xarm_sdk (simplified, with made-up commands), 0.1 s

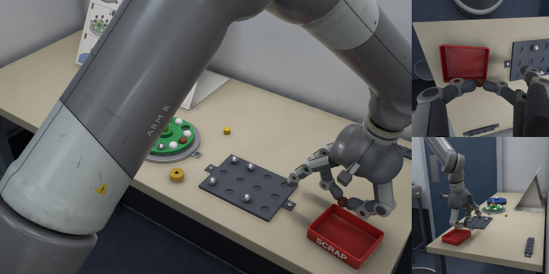R 619 -149 65, 2 18 -98, 13 98 18, 12, tips 0 -20 158, 30 94 177, 0 15 159, -30 95 176. Camera -36 -309 701, 64 46 -61, 58 -81 0
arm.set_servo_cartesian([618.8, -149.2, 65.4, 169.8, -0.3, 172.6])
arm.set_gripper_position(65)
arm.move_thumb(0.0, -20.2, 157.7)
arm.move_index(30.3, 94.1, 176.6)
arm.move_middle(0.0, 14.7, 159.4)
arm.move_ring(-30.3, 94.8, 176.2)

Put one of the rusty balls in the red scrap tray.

arm.set_servo_cartesian([617.2, -164.0, 56.2, 170.1, -0.4, 171.5])
arm.set_gripper_position(0)
arm.move_thumb(0.0, -14.6, 154.5)
arm.move_index(30.3, 94.0, 176.7)
arm.move_middle(0.0, 7.9, 155.6)
arm.move_ring(-30.3, 94.4, 176.4)
